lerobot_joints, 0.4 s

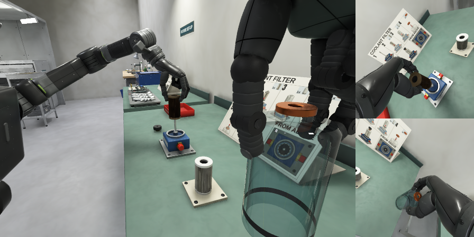R joints 131 60 -85 76 87 -89 15, 561 -419 1126, 0 0 -100, 100 1 0, 50, tips 16 13 124, 24 78 125, 7 78 125, -10 43 56, -22 42 51. L joints 129 30 -99 81 97 -66 29, 607 90 1052, 0 0 -100, -91 42 0, 36, tips 15 -20 124, 24 -71 125, 6 -71 125, -10 -42 56, -22 -42 51. Torso joints 181. Camera 440 -517 1183, 27 91 -32, 96 -29 -3
{"right_j1.pos": 131.0, "right_j2.pos": 59.7, "right_j3.pos": -85.4, "right_j4.pos": 75.6, "right_j5.pos": 87.2, "right_j6.pos": -88.9, "right_j7.pos": 15.3, "right_grip.pos": 52, "right_thumb_x.pos": 15.8, "right_thumb_y.pos": 12.9, "right_thumb_z.pos": 124.5, "right_index_x.pos": 24.4, "right_index_y.pos": 77.6, "right_index_z.pos": 125.5, "right_middle_x.pos": 6.5, "right_middle_y.pos": 78.2, "right_middle_z.pos": 125.1, "right_ring_x.pos": -9.8, "right_ring_y.pos": 43.0, "right_ring_z.pos": 55.9, "right_little_x.pos": -22.0, "right_little_y.pos": 41.9, "right_little_z.pos": 50.5, "left_j1.pos": 128.5, "left_j2.pos": 30.0, "left_j3.pos": -99.2, "left_j4.pos": 81.4, "left_j5.pos": 96.9, "left_j6.pos": -66.1, "left_j7.pos": 28.7, "left_grip.pos": 37, "left_thumb_x.pos": 15.5, "left_thumb_y.pos": -19.9, "left_thumb_z.pos": 124.5, "left_index_x.pos": 24.0, "left_index_y.pos": -70.6, "left_index_z.pos": 125.2, "left_middle_x.pos": 5.9, "left_middle_y.pos": -70.9, "left_middle_z.pos": 125.4, "left_ring_x.pos": -10.3, "left_ring_y.pos": -42.2, "left_ring_z.pos": 56.2, "left_little_x.pos": -21.8, "left_little_y.pos": -41.6, "left_little_z.pos": 50.7, "t1.pos": 180.9}

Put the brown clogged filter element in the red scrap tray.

{"right_j1.pos": 131.0, "right_j2.pos": 59.6, "right_j3.pos": -85.4, "right_j4.pos": 75.5, "right_j5.pos": 87.2, "right_j6.pos": -88.9, "right_j7.pos": 15.3, "right_grip.pos": 36, "right_thumb_x.pos": 17.4, "right_thumb_y.pos": 43.9, "right_thumb_z.pos": 117.5, "right_index_x.pos": 21.5, "right_index_y.pos": 61.8, "right_index_z.pos": 123.2, "right_middle_x.pos": 5.8, "right_middle_y.pos": 63.2, "right_middle_z.pos": 121.1, "right_ring_x.pos": -10.0, "right_ring_y.pos": 42.8, "right_ring_z.pos": 55.8, "right_little_x.pos": -21.3, "right_little_y.pos": 41.1, "right_little_z.pos": 50.8, "left_j1.pos": 130.7, "left_j2.pos": 27.9, "left_j3.pos": -96.5, "left_j4.pos": 76.3, "left_j5.pos": 99.4, "left_j6.pos": -70.7, "left_j7.pos": 25.8, "left_grip.pos": 22, "left_thumb_x.pos": 17.5, "left_thumb_y.pos": -46.9, "left_thumb_z.pos": 117.4, "left_index_x.pos": 22.4, "left_index_y.pos": -57.5, "left_index_z.pos": 122.1, "left_middle_x.pos": 5.5, "left_middle_y.pos": -57.6, "left_middle_z.pos": 121.1, "left_ring_x.pos": -10.5, "left_ring_y.pos": -42.4, "left_ring_z.pos": 56.0, "left_little_x.pos": -21.5, "left_little_y.pos": -41.6, "left_little_z.pos": 50.6, "t1.pos": 180.9}
